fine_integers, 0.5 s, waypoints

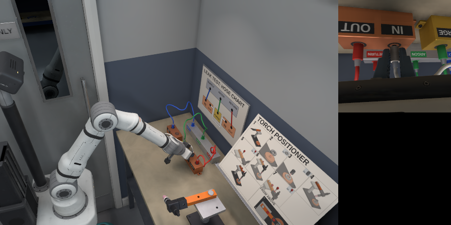R 704 73 914, 65 26 -72, -38 93 0, 14. Camera 261 -825 1975, 25 74 -62, 95 -30 4
70378,7302,91413,-4590,23327,1864,1448

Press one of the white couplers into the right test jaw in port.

70337,7328,90722,-4628,23541,1856,0
